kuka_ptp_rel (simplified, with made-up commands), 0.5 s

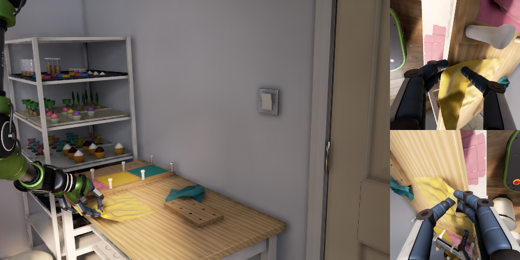R joints -55 -27 87 -88 -53 -57, 339 -98 837, 52 8 -85, -85 16 -50, 0, tips 0 -6 147, 12 6 147, -12 5 149. L joints -55 -21 73 -95 -53 -51, 345 92 790, 53 -5 -85, 85 9 52, 24, tips 0 20 145, 12 -21 146, -12 -20 147. Torso joints 802. Base. Camera -134 -1303 1383, 59 78 -21, 80 -60 -3

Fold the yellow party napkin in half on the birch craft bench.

R: PTP_REL {A1 -0.19, A2 0.75, A3 -1.94, A4 -0.82, A5 -0.13, A6 1.51}
L: PTP_REL {A1 -1.12, A2 -1.01, A3 2.74, A4 1.99, A5 -0.80, A6 -2.22}
L: GRIP(24.5)
